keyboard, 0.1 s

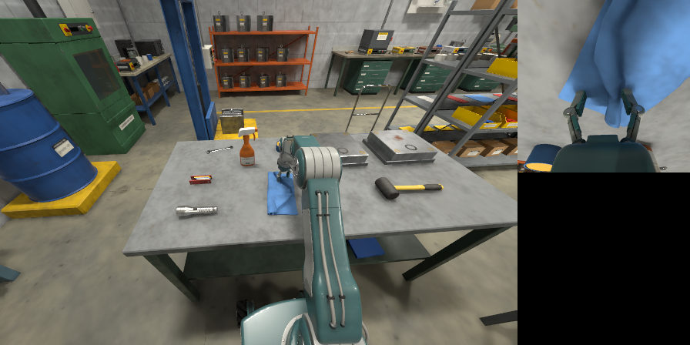R 127 616 640, -1 100 0, -84 0 -54, 50. Base. Head -8 42. Camera 630, 0 67 74, 100 0 0

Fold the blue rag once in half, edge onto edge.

> r19 s1 x1
